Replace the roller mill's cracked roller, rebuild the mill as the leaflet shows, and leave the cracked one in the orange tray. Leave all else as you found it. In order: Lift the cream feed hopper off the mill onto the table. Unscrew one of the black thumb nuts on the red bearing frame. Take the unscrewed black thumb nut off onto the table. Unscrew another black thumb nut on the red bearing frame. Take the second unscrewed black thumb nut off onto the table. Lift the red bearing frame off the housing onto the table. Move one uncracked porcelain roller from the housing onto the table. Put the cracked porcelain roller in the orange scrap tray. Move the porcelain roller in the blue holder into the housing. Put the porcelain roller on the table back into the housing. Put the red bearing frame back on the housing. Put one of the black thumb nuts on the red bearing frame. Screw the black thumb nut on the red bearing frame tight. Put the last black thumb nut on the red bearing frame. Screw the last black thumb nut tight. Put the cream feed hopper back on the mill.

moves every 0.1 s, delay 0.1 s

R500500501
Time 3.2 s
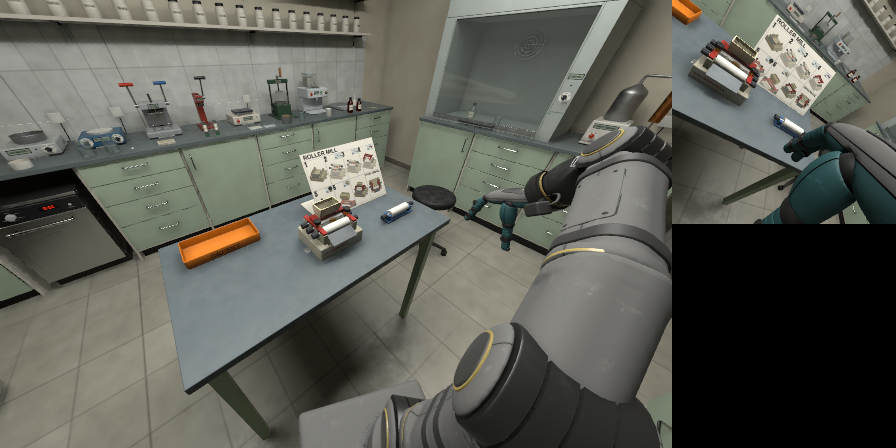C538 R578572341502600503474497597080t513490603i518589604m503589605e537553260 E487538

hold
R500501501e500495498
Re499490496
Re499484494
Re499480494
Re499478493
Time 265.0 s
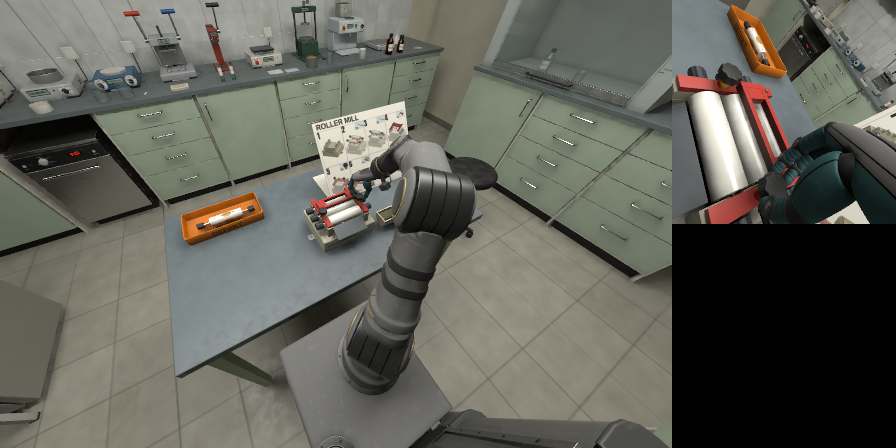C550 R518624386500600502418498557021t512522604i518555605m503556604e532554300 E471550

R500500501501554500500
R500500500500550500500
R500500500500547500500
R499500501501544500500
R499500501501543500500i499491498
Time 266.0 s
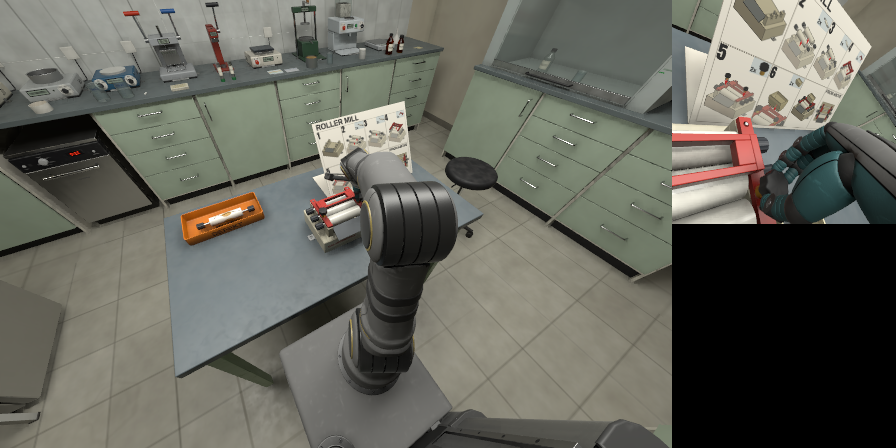C550 R521624387502600500544499590020t512524604i518557605m503557605e520549289 E471550

R501500502501567498500
R501500501500568498500
R500500501499568498500
R500500500499568499500e488534552
R500500500499568499500
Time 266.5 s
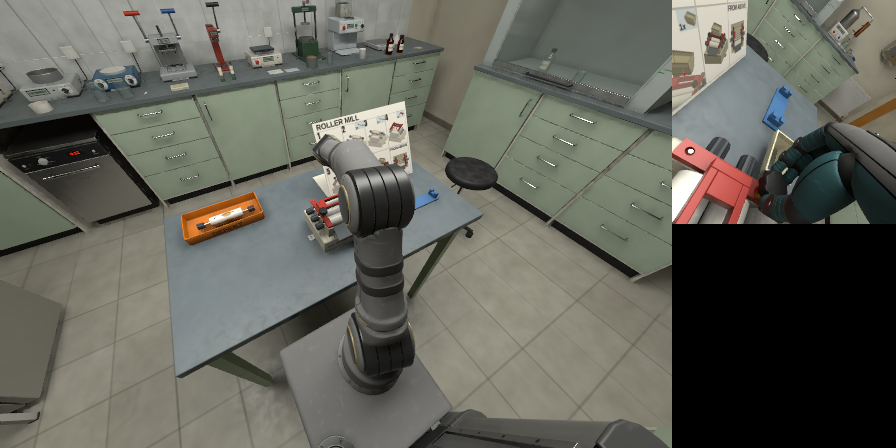C550 R523624386502600499598498519020t512523604i518556605m503557604e514556305 E471550

R500500499499568499500t504512496m500497499
R500500499499568500500
R499500499499555500500
R499500499499534500500
hold
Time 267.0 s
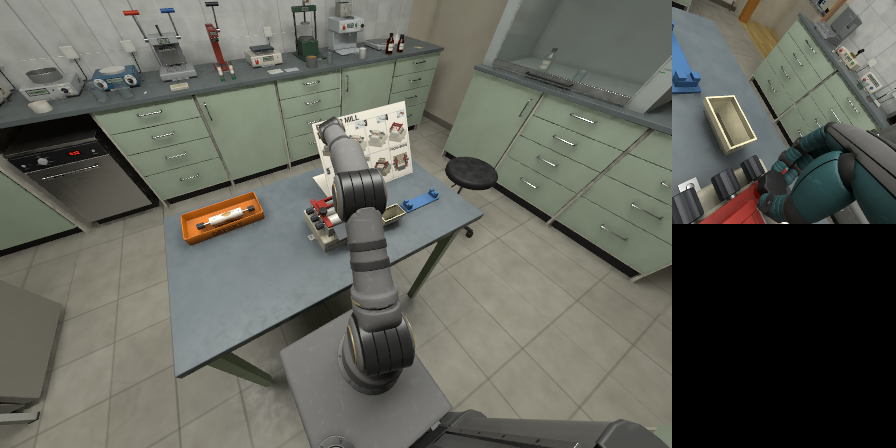C550 R522624383500600498573498432020t513524604i518557605m503556604e511572324 E471550

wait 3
R500500500t501508498i499493498m500499500
Rt500502500i500498500
Rt500499500i500501500m500501500
Rt500499500i500501500m500502500
Rt500498500i500502500
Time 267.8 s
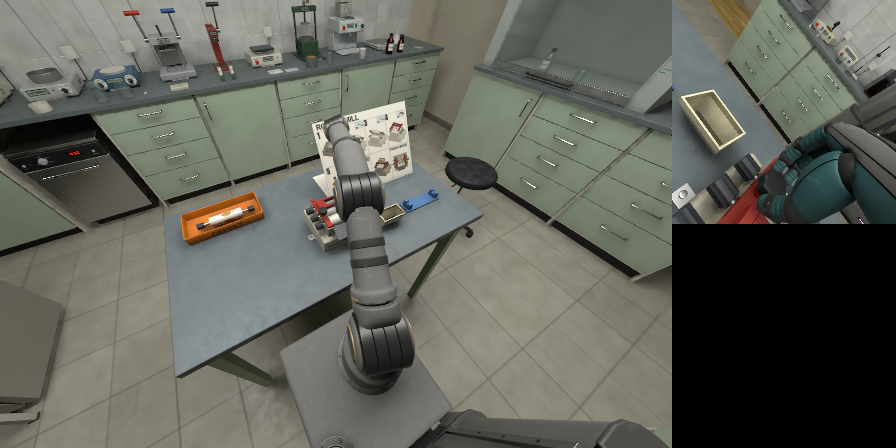C550 R522624383500600497564498423023t514522604i518558606m503556604e512575326 E471550

Rt500498500i500502500m500503500
Rt500493500i500507500m500506500
hold
Rt499495500i500504500m500504501
Rm500502501
R500500500500495500500
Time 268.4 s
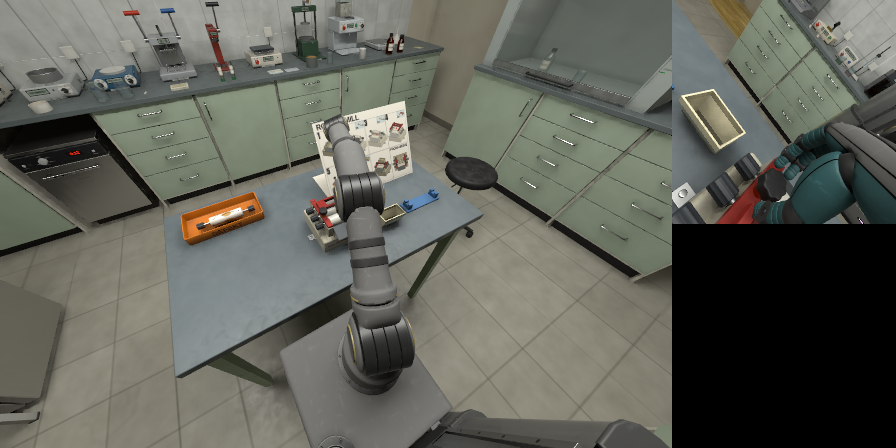C550 R522624383500600497564498423036t513515604i518565606m503563605e512575326 E471550

R500500500500475500500t500499500
R501500500500454500500
R500499500500438500500
R500499500500431500500m500501500e507457453
R500499500500428500500
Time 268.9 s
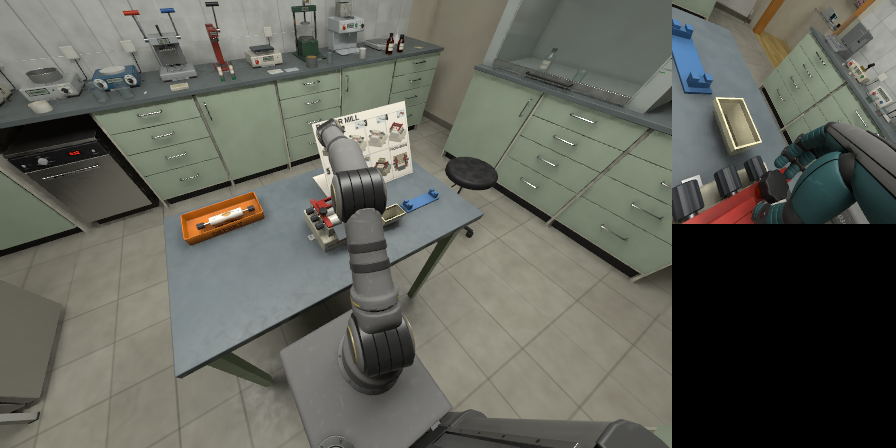C550 R523624384501600497589498454038t513514604i518565606m503564605e511567319 E471550

R500499500500427499500
R499499500500428499500
R499499499500428499500
R499500499500429500500
R500500499500432500500
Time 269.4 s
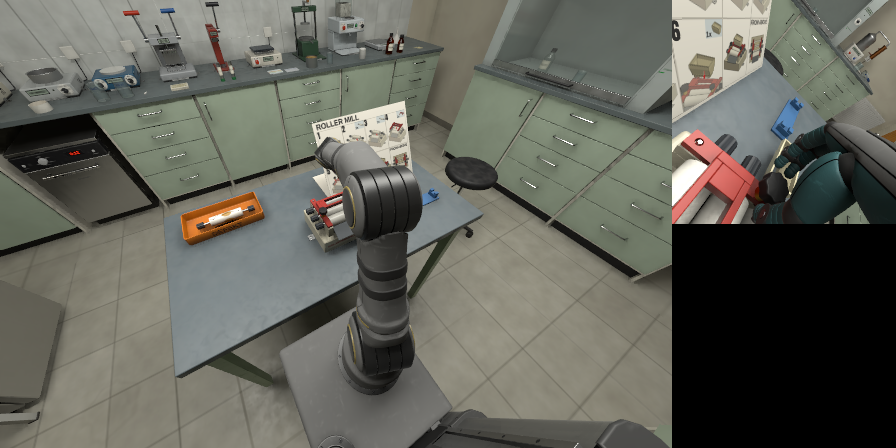C550 R522624387503600499586498551038t513514604i518565606m503565605e516553299 E471550

R500499500500439501500
R501498500501447501500
R501498501501453501500
R502498502501457501500
R502499503501458500500
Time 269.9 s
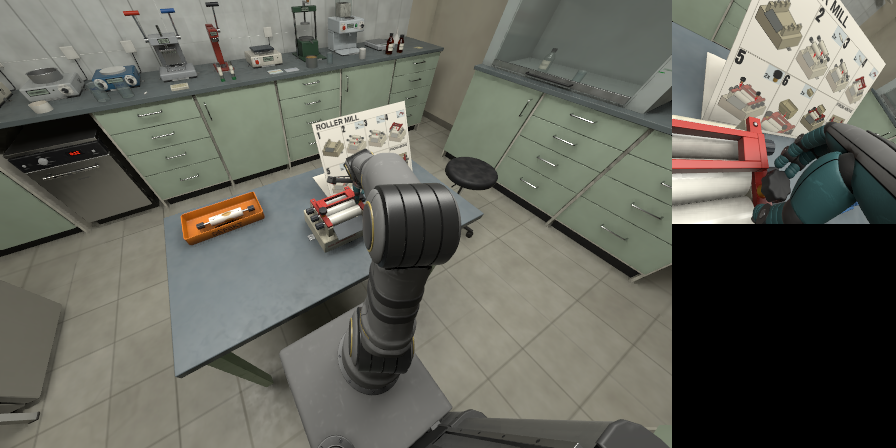C550 R520624387503600500517499599038t513514604i518565606m503565605e521549287 E471550

R502499503501455501500
R501499502501449501500
R500498502501443501500
R499498502501439501500
R499499502501437502500
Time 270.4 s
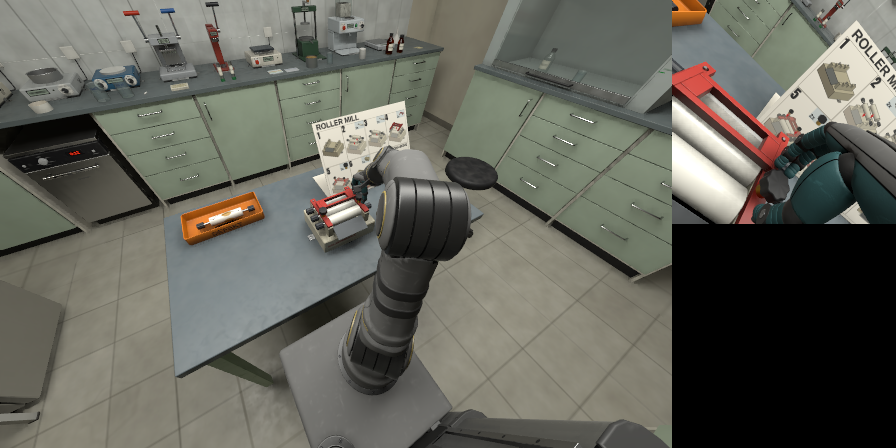C550 R519624386502600502453499588038t513514604i518565606m503565605e526550291 E471550

R500499502500434502500e530523544
R500500501500432501500
R501500501500430501500
R502501500499429501500
R502501500499429500500
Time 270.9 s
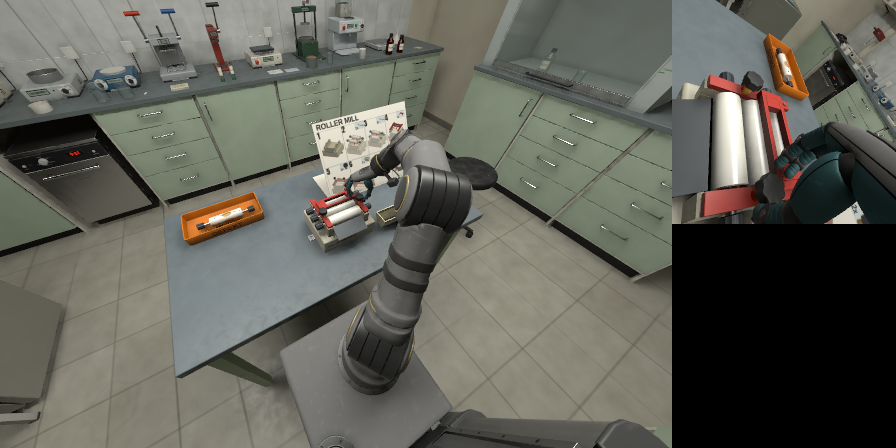C550 R517624385499600503401498515038t513514604i518565606m503565605e536560309 E471550

R502501500499438500500t500505500i499493500m500494500
R501501500499454500500t500511500i499488500m500488500
R501501500499472499500t500504500i500497500m500499500
R500500500t500508499i500495499m501497499
Rt501510497i500493497m501498498
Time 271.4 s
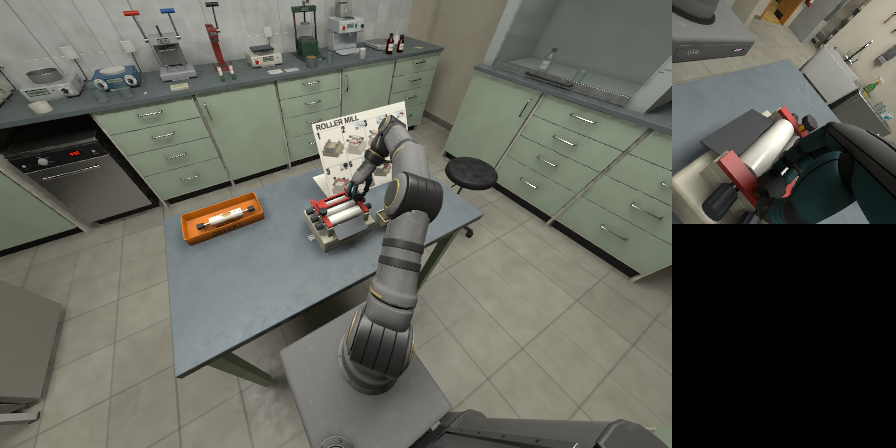C550 R519624383496600500420497440024t513521604i518558606m503557606e536575325 E471550

Rt500507498i500494498m500496499
Rt500504499i500496499m500498500
Rt500505499i500495499
R500499500500503500500t500507499i500494499m500499500
R500499500500521500500t500508499
R500499500500541500500t500509498i499493498m500498499
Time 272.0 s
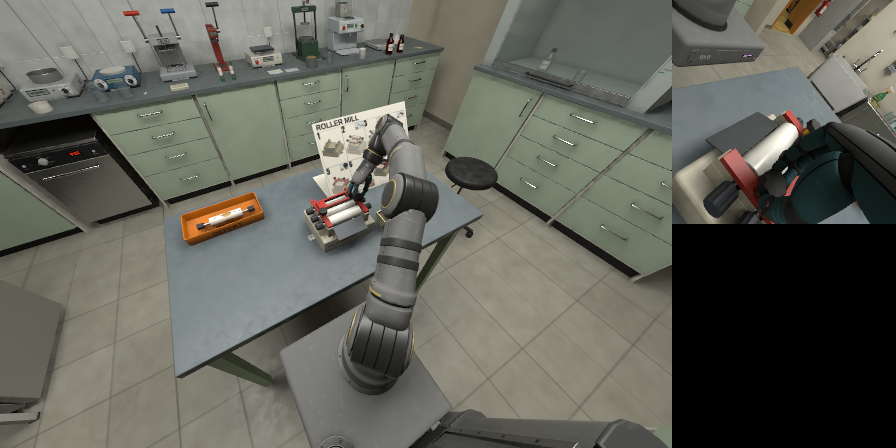C550 R519624383497600500422498437022t513523604i518557605m504556605e536576326 E471550

R500499499500558500500
R499500500500565500500t502509498i499492498m500497499
R499500500500567500500i499493499m500498500
R500500500501567500500t505511498
R500500499501565500500t506513497i499493498
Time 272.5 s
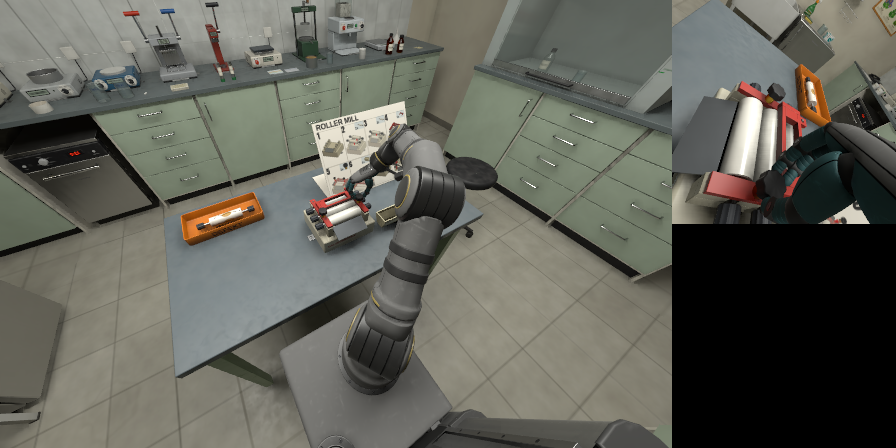C550 R518624385498600502400498505020t509522604i518556605m504554604e537562311 E471550

R500500499501563500500t508514497i499492498m500498500
R499500498501560501500
R499500498501558500500t511513497m500498499
R498500498500554500500
R498500498500551500500
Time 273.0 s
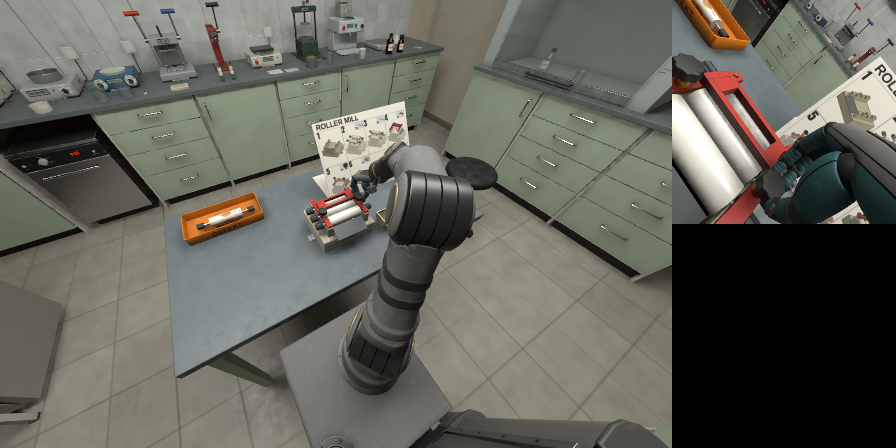C550 R519624387501600503441498580017t506525604i518556605m503553605e528551294 E471550

R500500500500500500500t514511497i499490497
R498499500
hold
hold
hold
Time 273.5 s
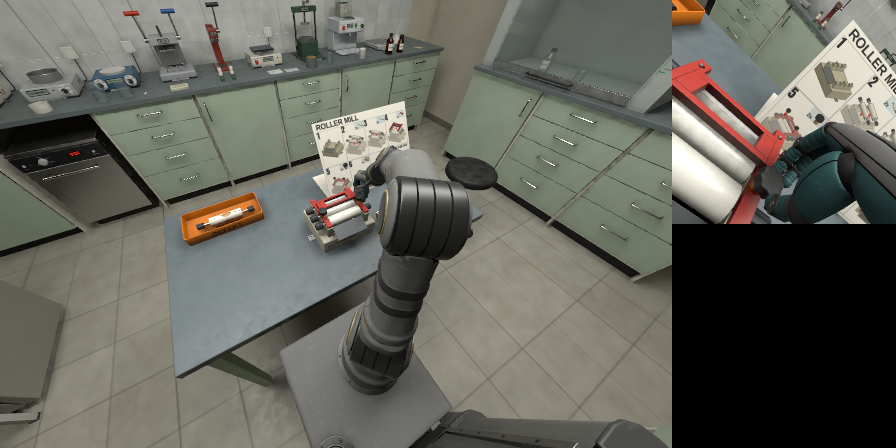C550 R520624387501600502457498590016t509526603i518557606m503552604e525550291 E471550

R499500500500500500500
hold
hold
hold
hold
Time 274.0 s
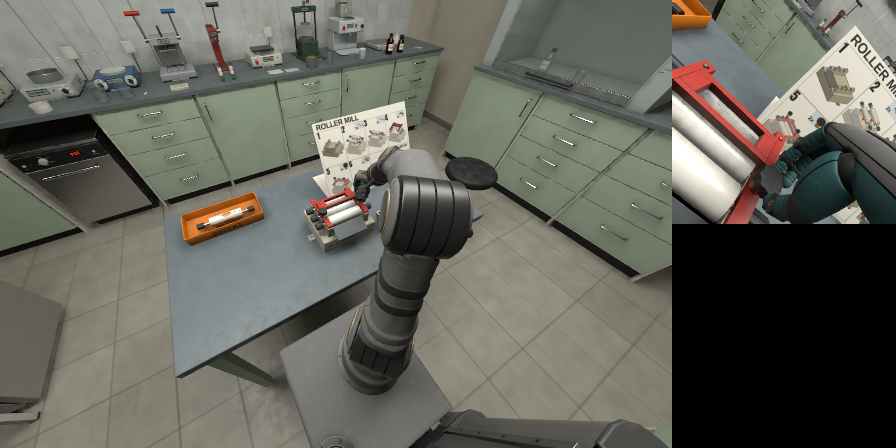C550 R521624387501600503456498590016t510526604i518557606m503552604e526550291 E471550

R499500500500500500500
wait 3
Rt508509497
Rt504504499i500495499
Rt500499500i500501500
Rm500501500
Rt501498500i500502500m500502500
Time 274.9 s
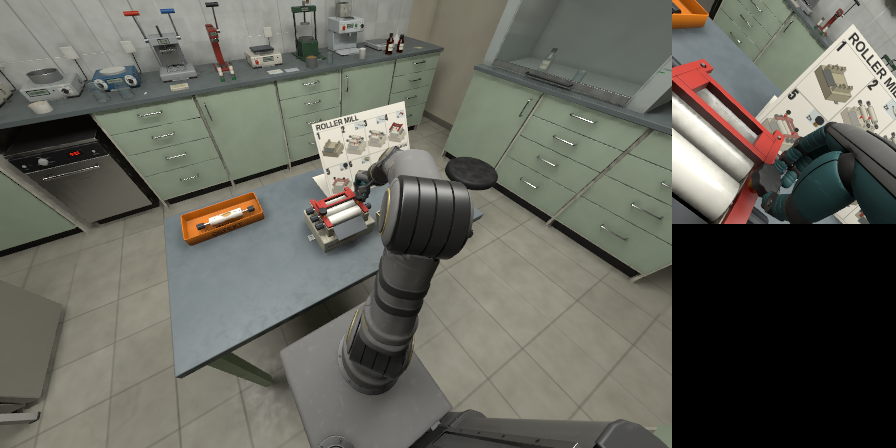C550 R521624387501600503457497590017t511526603i518558606m503552604e526550291 E471550

Rt501498500i500502500m500503500
Rt501497500i500503500m500504500
Rt502489501i500508500m500510501
Rt502488501i500506500m500511502
Rt501491500
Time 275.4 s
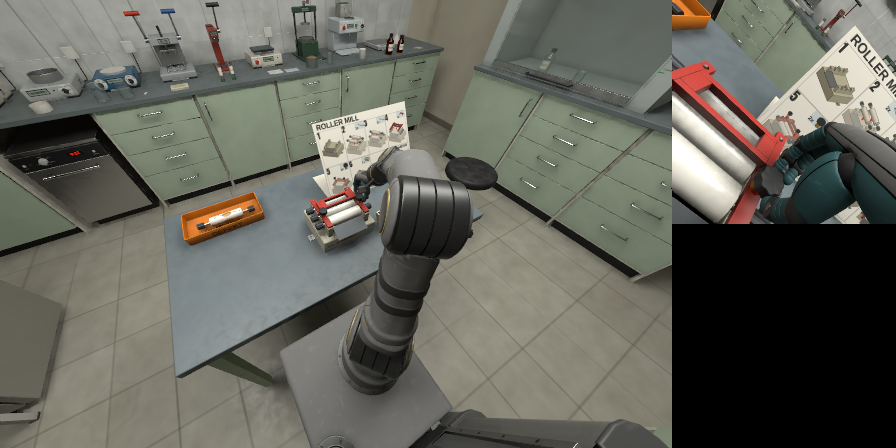C550 R520624387501600503456498590027t511521604i517563606m503558604e526550291 E471550

Rt500496500
Rt500499500m500502500
Rt500501501i500499500m500500499
R500494500500498500500t500495500i500505500m500505500
R500485500499497499500t500490500i500510500m500511500
R512486500499497500500t500487500i500513500m500513501
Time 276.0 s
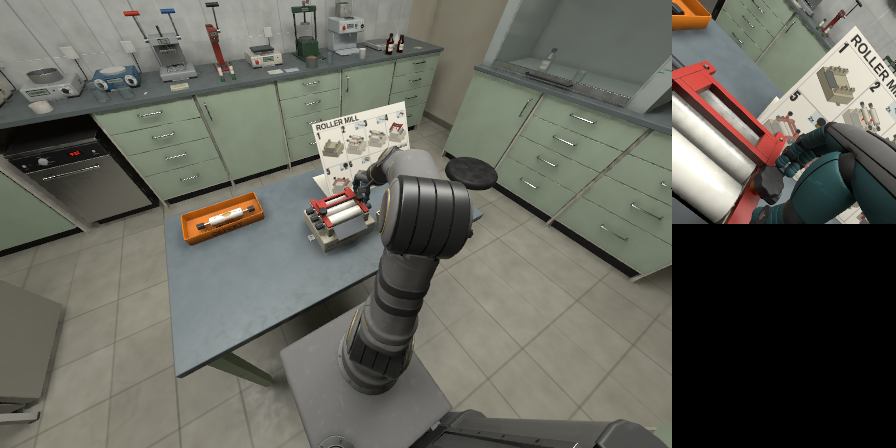C550 R520624387501600503456498590042t512512605i518567606m503567605e526550291 E471550

R531498500499497500500m500509500
R549512501500497500500
R558521502500497500500
R557527503500497500500
R552532502500497500500
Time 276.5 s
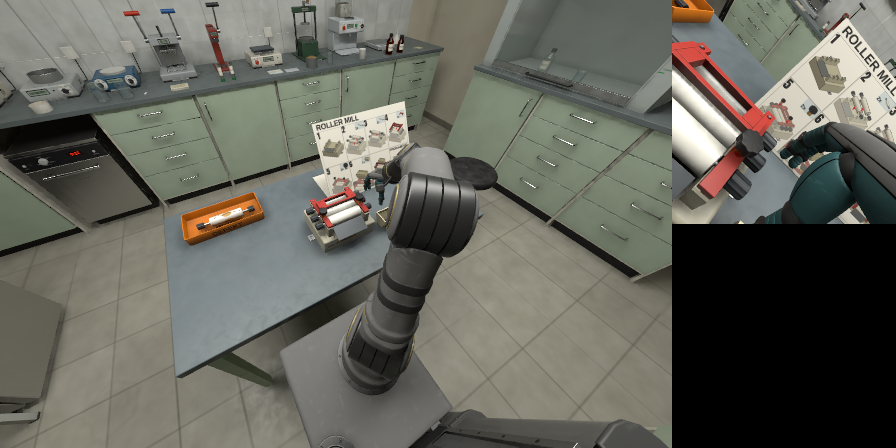C550 R533624387501600503452498588068t512499605i518580606m503579605e529551294 E471550

R539534501
R524532501501499500500
R510524501
hold
R500505500
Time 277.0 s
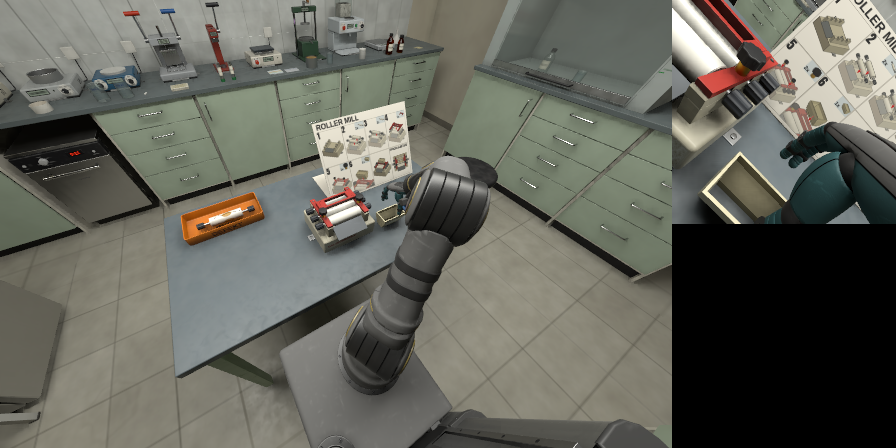C550 R548636388501600503449498586068t512499605i518580606m503579605e538556301 E471550

hold
hold
R500501500
R500507501
R501514501
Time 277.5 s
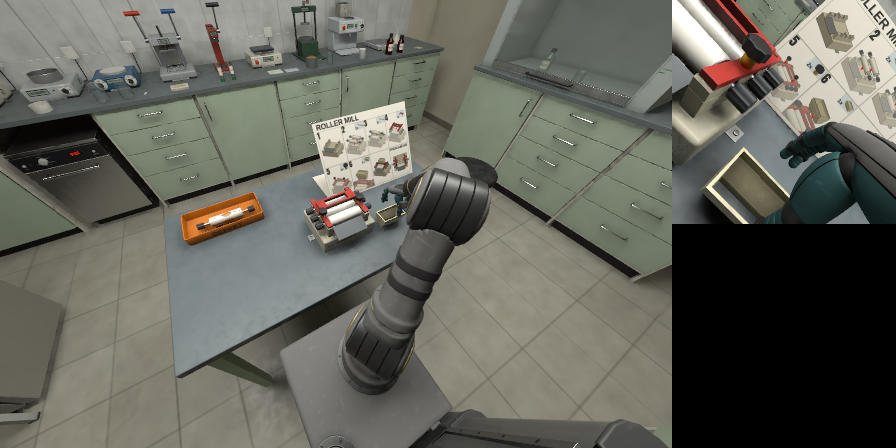C550 R548638388501600503449498586068t512499605i518580606m503579605e538556302 E471550

R501518500
R501517500500501500500
R501514500
R500511500
hold
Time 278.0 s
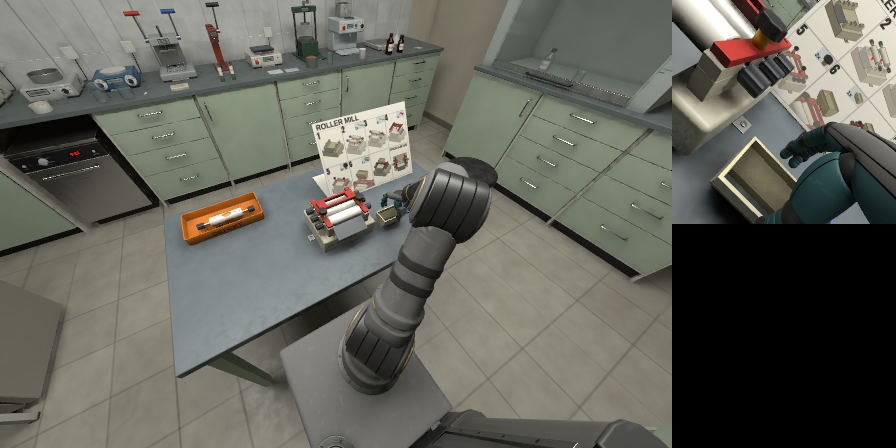C550 R548644388501600503450498587068t512499605i518580606m503579605e540558304 E471550

hold
hold
Rt501502500i500499500m500497500
Rt501507500i500493500m500492500
Rt500511500i500490500m500488500
Rt500510500i500490500m500489500
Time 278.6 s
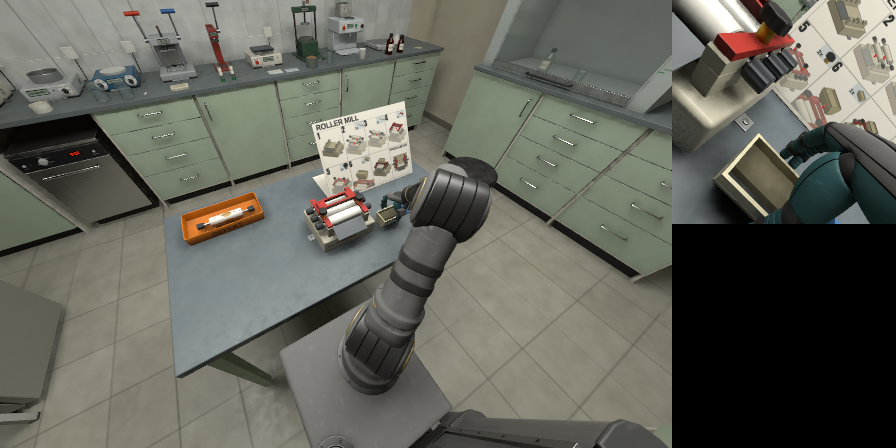C550 R548646387501600503450498587063t513501605i518578606m503576605e541559304 E471550

Rt500509500i500492500m500495500
Rt500498500i500501500m500501500
Rt500506500i500498500m500497499
Rt500515499i500493499m500494499
Rt501522497i500488498m500492498
hold
Rt501521497i500487498m500490498
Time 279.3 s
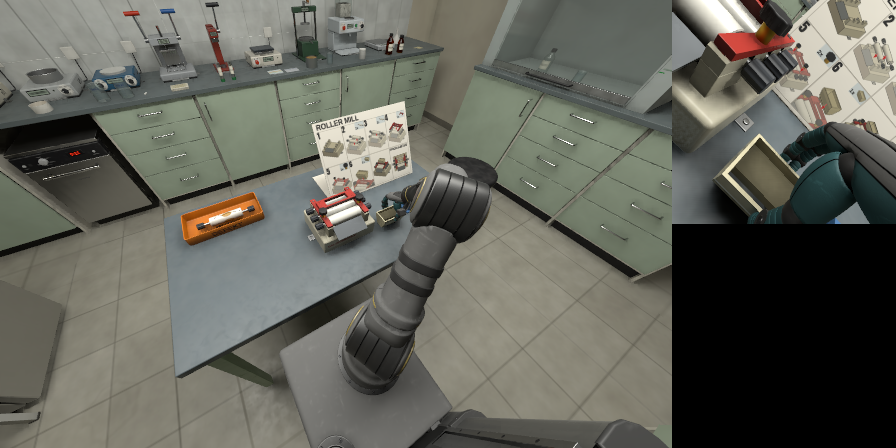C550 R548646387501600503450498587049t513508605i518569605m503570605e541559304 E471550

hold
hold
R499492500
R499483500
R499467501
R500454501
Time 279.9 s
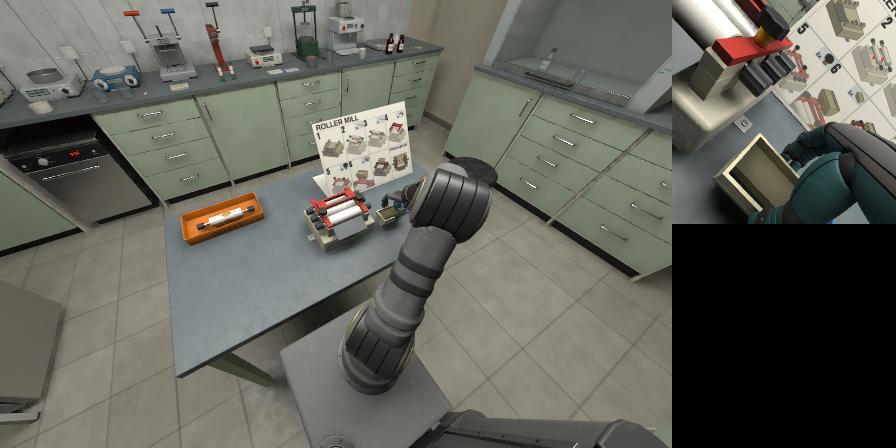C550 R548644387501600503450498587048t513508605i518569605m503569605e540558303 E471550

R499441501
R496434501
R486433500
R474437499
R459447499
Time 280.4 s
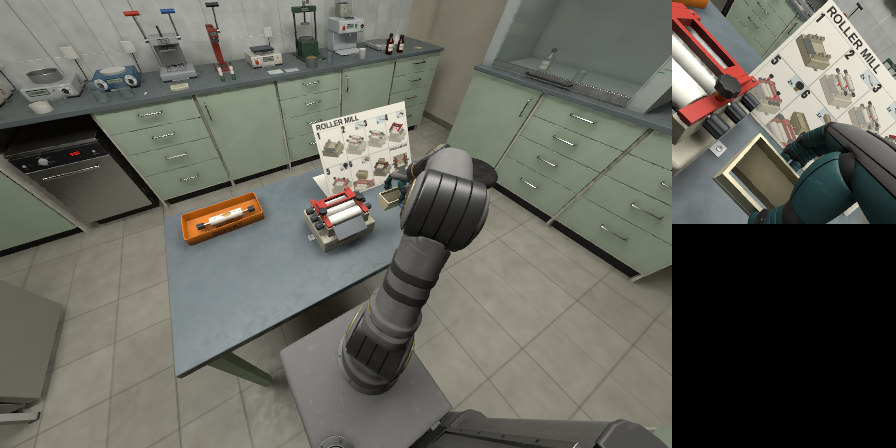C550 R547621388501600503450497587048t513508605i518569605m503569605e534553296 E471550

R447458501
R437471501499499500500
R432480500
R430486499
R430489498500499501500
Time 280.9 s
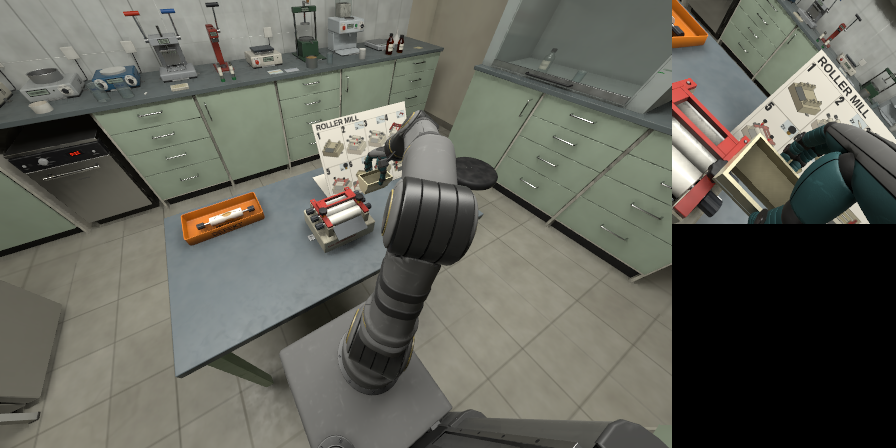C550 R526604388501600503450498586048t513508605i518569605m503569605e526550289 E471550

R434499498
R443511498
R462523498
R480530499
R493527499
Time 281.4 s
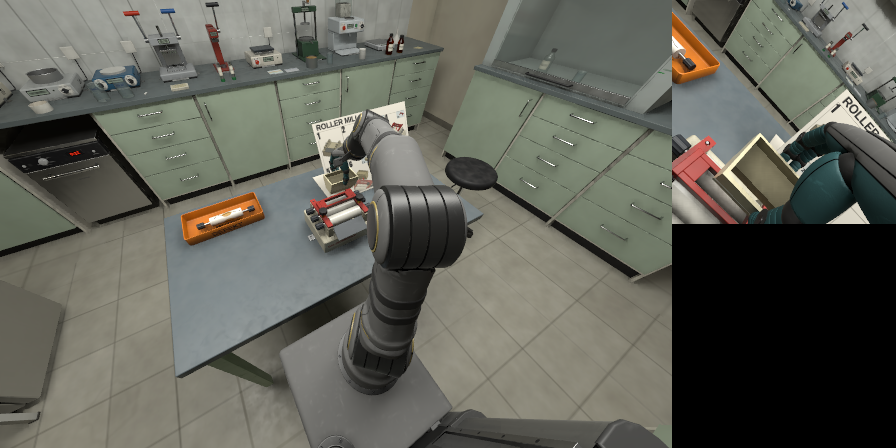C550 R501605387501600503449498586048t513508605i518569605m503569605e522549287 E471550

R498521500
hold
R500505500
hold
hold
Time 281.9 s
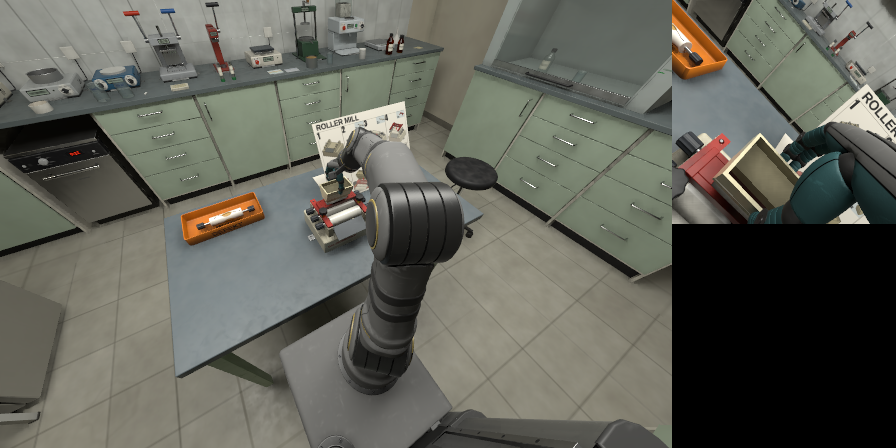C550 R499613386500600503449498586048t513508605i518569605m503569605e522549288 E471550

hold
hold
hold
hold
R501500501
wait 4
R500500501500500499500
hold
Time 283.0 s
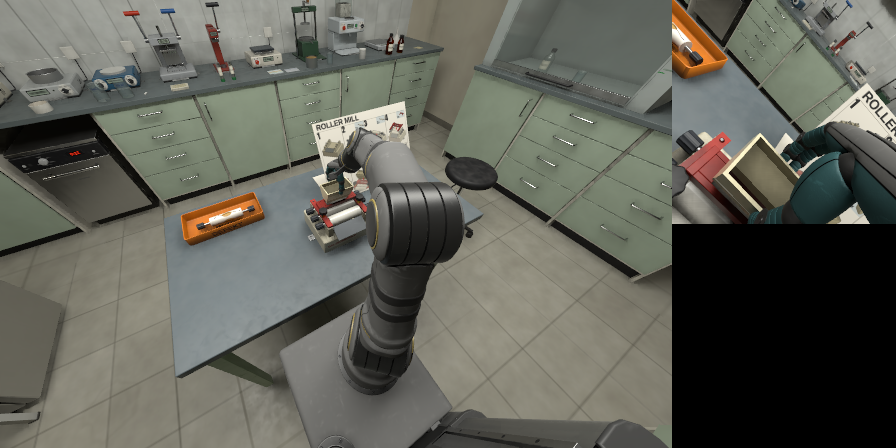C550 R499613386500600503449498586048t513508605i518569605m503569605e522549288 E471550

R499500501501500499500
R499500501501499499500
R499500501501499498500
hold
R500502502
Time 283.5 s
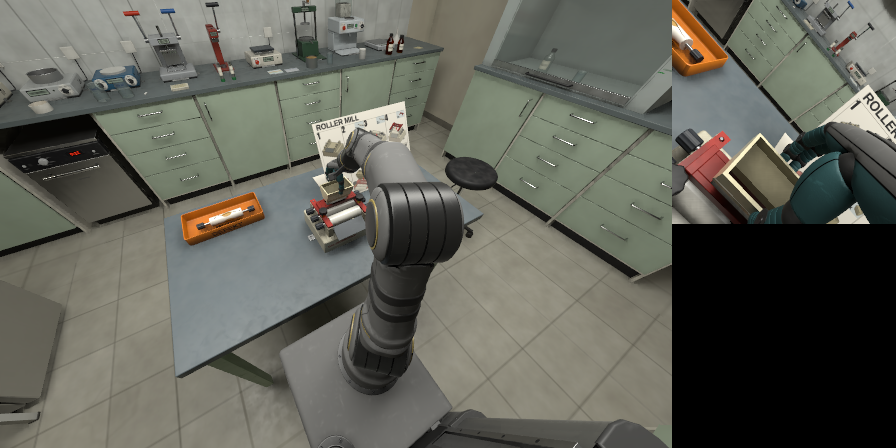C550 R499613387502600504448498586048t513508605i518569605m503569605e522549288 E471550

R500504501500500499500
R500506501
R500506500
R500506500
R500506501
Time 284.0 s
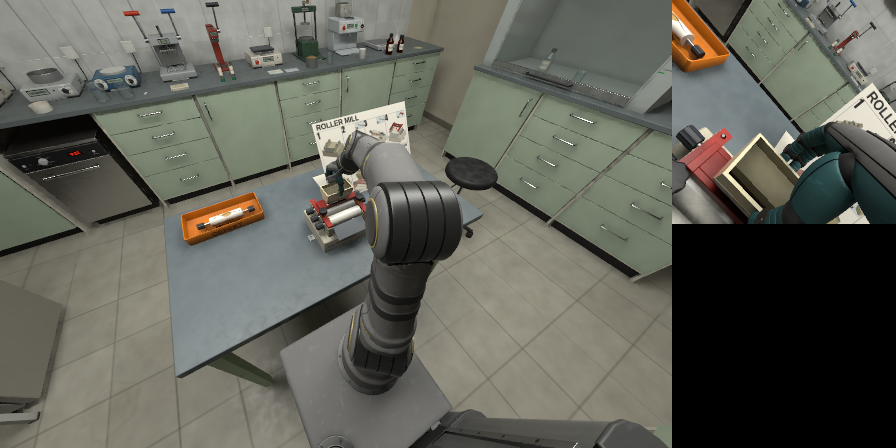C550 R499615387503600504448499586048t513508605i518569605m503569605e522549289 E471550

R500506501
R500506501
R500505501
hold
hold
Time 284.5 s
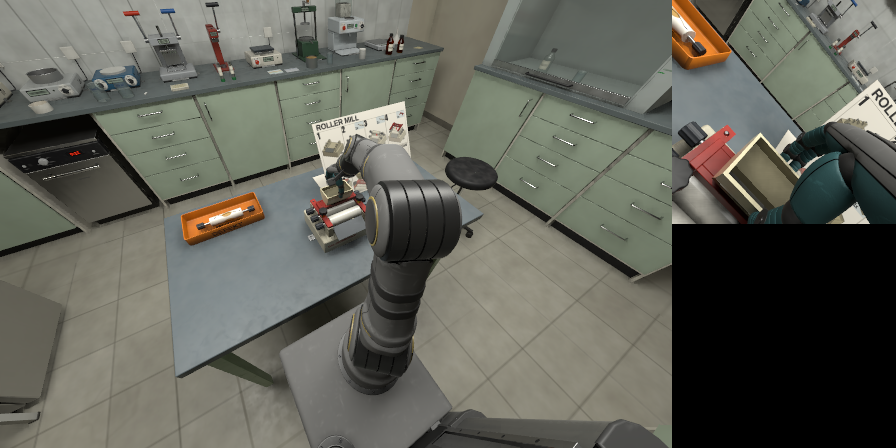C550 R499618387503600504448498586048t513508605i518569605m503569605e522550290 E471550

hold
Rt500511499i499494499m501495499
Rt500501500i500500501m500499500
Rt500499500i500501500m500501500
Rt500499500i500502500m500502500
Rt500498500i500502500m500502500
Rt500498500i500503500m500503500
R500500500t500492500i500508500m500509500
Rt500494500m500508500
hold
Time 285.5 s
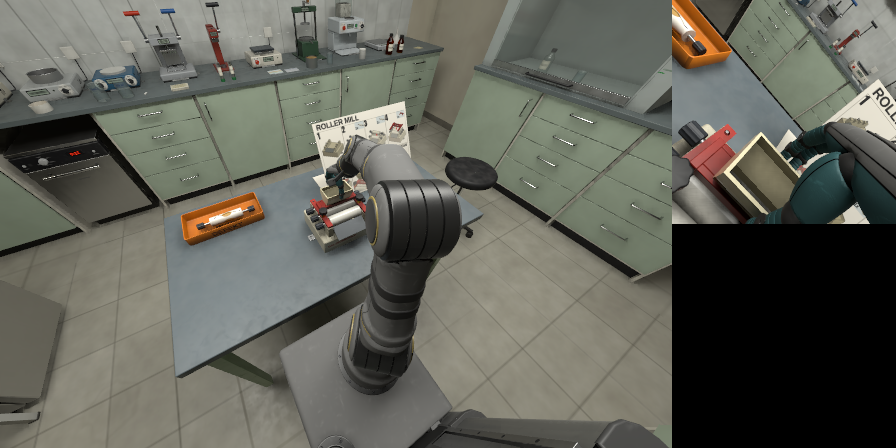C550 R499618387503600504448499586062t513501605i518576605m503576605e522550290 E471550

hold
R500493501t500498500i500503500m500502500
R500479500m500502500
R501462497t500495500i500505500m500505500
R502446492t500492499i500508499m500509500
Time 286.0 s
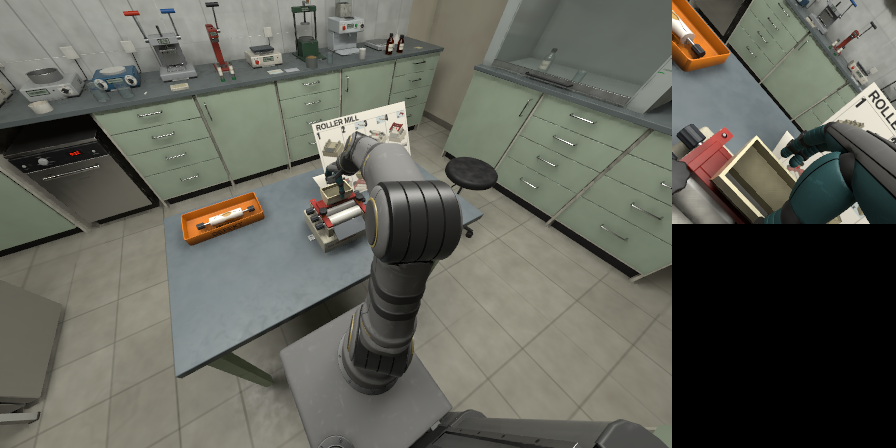C550 R499614387503600504448499586072t513497605i518582605m503581605e522549289 E471550

R504439483500501501500
R506439472499501502500
R507448467499501502500
R506461470499501502500
R504475479
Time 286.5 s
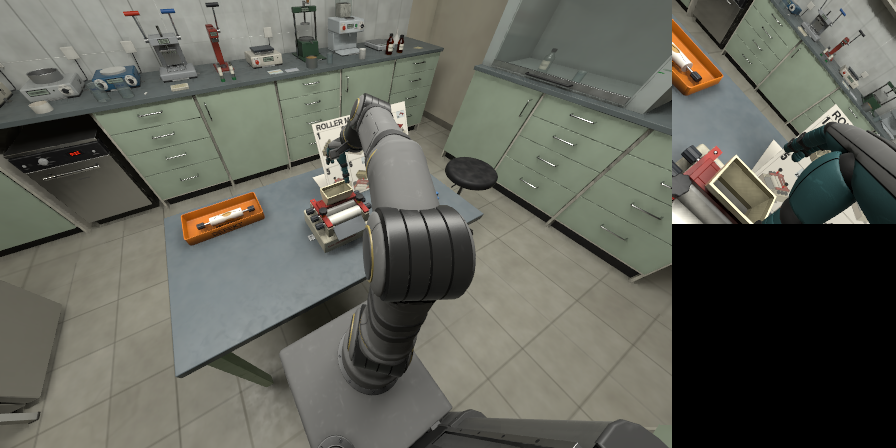C550 R501592378502600504449498586080t513490603i518589604m503589605e520548278 E471550

hold
R501495496
hold
hold
hold
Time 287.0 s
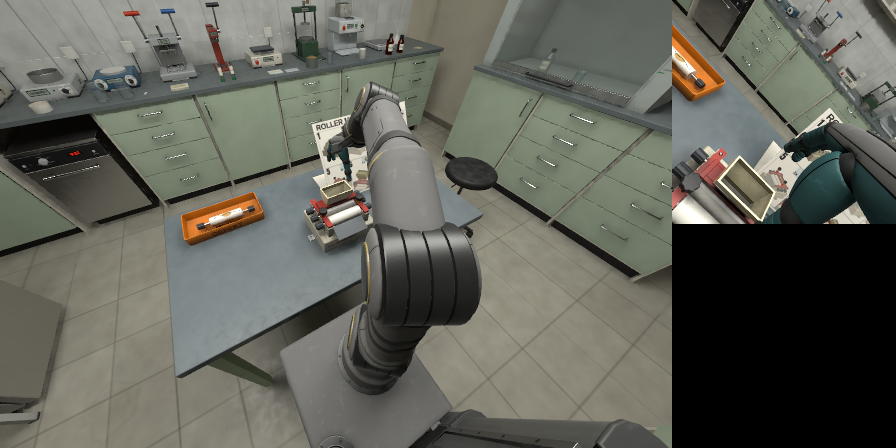C550 R502587374501600503450498586080t513490603i518589604m503589605e519548272 E471550

hold
hold
hold
hold
hold
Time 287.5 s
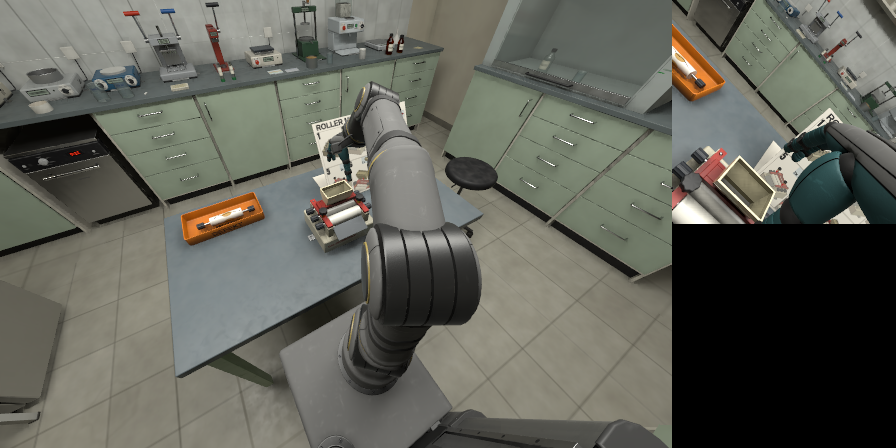C550 R502587374501600503450498586080t513490603i518589604m503589605e519548272 E471550

hold
hold
hold
hold
hold
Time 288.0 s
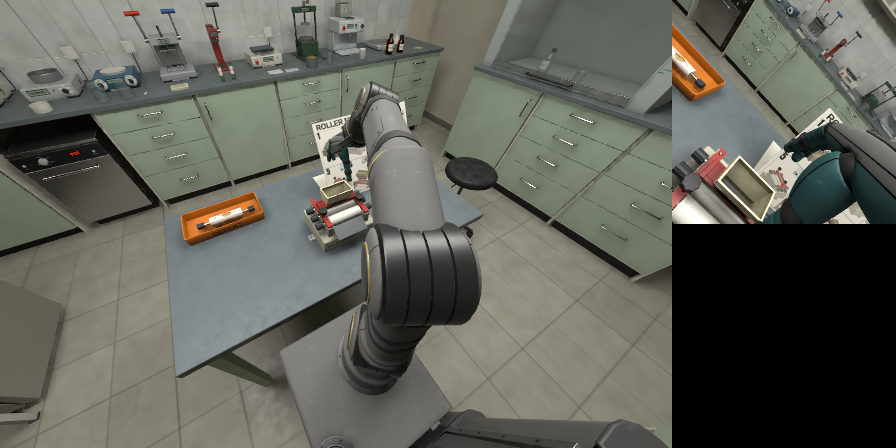C550 R502587374501600503450498586080t513490603i518589604m503589605e519548272 E471550

done
